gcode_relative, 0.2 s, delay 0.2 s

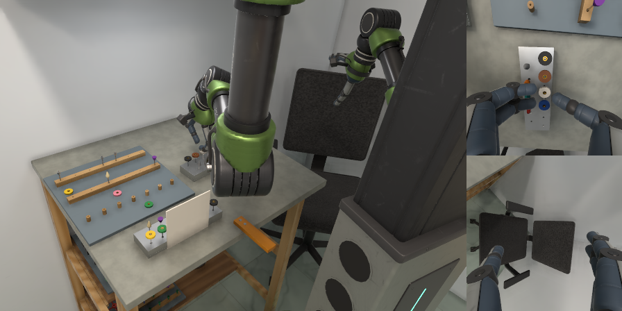R 430 -311 260, 73 -19 -65, 61 -23 76, 126, tips 0 -75 146, 12 74 147, -12 74 147. L 475 126 76, 0 0 -100, 97 26 0, 21, tips 0 19 129, 12 -19 131, -12 -18 131. Base. Camera -324 471 629, 72 -42 -55, -45 -89 9

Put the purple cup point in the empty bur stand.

T2 G91 G1 X7.4 Y38.4 Z2.4 A0.1 B-0.1 C3.0 S20.7
